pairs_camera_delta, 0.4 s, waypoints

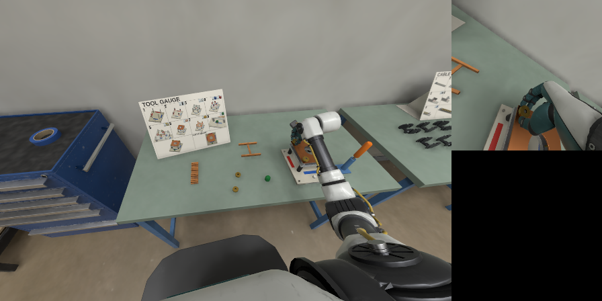R 353 -51 762, 0 66 75, 5 -75 66, 19, tips 14 29 124, 25 62 126, 6 63 125, -10 40 58, -21 39 53. Base. Head -12 48. Camera 1502, 0 -66 -75

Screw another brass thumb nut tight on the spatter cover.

position x=+0 y=+0 z=+1 rotation rx=-0.2 ry=+34.7 rz=+39.5 grip=-15 thumb thumb_x=+4 thumb_y=+20 thumb_z=-6 index index_x=-2 index_y=-11 index_z=-4 middle middle_x=+0 middle_y=-10 middle_z=-4 ring ring_x=+0 ring_y=+1 ring_z=-2 little little_x=+0 little_y=+1 little_z=-1 | base forward=+0 left=+0 turn_left=+0.0
